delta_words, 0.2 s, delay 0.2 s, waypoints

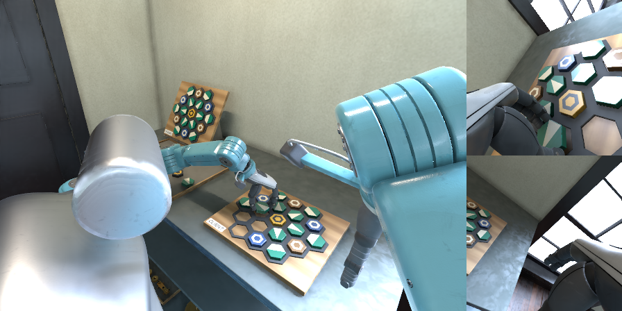R 190 254 222, 0 100 0, 83 0 56, 96, tips 15 -12 123, 21 106 124, 4 106 125. L 106 500 622, 0 100 0, -95 0 -31, 39, tips 15 -20 124, 21 -73 126, 5 -74 125. Base. Camera 550, 1 46 89, 100 -3 0

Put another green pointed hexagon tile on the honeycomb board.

R right 0 L down 5 near 1 tipaway 0 close 14t501486497i500508499m499506499 B500500500
